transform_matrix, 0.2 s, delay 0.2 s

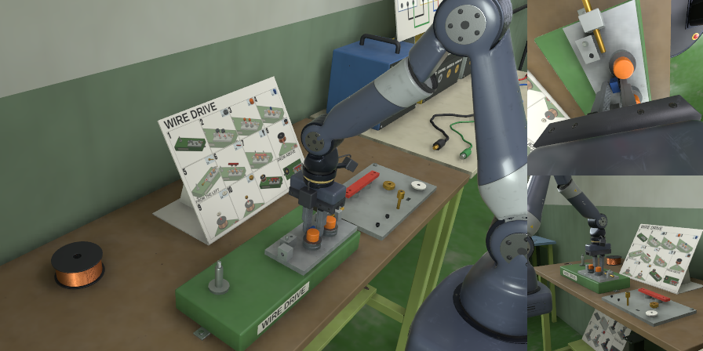R 444 58 81, 0 0 -100, -100 -2 0, 20. Base. Camera -40 824 719, 55 -67 -49, -76 -65 4
matrix: 0.023 -1.000 -0.003 0.444 -1.000 -0.023 -0.005 0.058 0.005 0.003 -1.000 0.081; gripper: 0.020
base: 0.000 0.000 0.000

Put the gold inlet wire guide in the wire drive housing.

matrix: 0.023 -1.000 -0.002 0.443 -1.000 -0.023 -0.004 0.059 0.004 0.002 -1.000 0.108
